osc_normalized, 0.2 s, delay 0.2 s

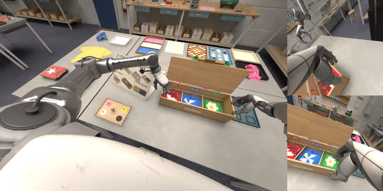R 546 -372 257, 4 26 -97, 98 -17 0, 49, tips 13 18 134, 25 83 135, 7 84 135, -11 84 131. L 556 62 208, 1 0 -100, 40 92 0, 50, tips 13 -18 134, 25 -84 136, 6 -84 135, -11 -84 132. Base. Head 20 54. Camera 124 23 744, 54 20 -82, 34 -94 0

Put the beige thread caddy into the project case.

[0.000, 0.000, 0.000, 0.000, 0.000, 0.000, 0.06, 0.000, 0.000, 0.000, 0.000, 0.000, 0.000, 0.000, 0.000, 0.000, 0.000, 0.000, 0.000, -0.146, 0.248, -0.006, -0.002, 0.000, -0.199, 0.04, 0.000, 0.000, 0.000, 0.000, 0.000, 0.000, 0.000, 0.000, 0.000, 0.000, 0.000, 0.000, 0.000, 0.000, 0.000, 0.000, 0.000]
